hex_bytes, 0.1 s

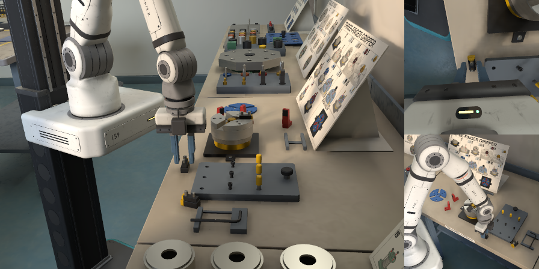R -65 437 897, 0 100 1, 100 0 -9, 24. Base. Camera 468, -2 39 92, 100 5 0

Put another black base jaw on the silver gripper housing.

800800800800800800C75800800800
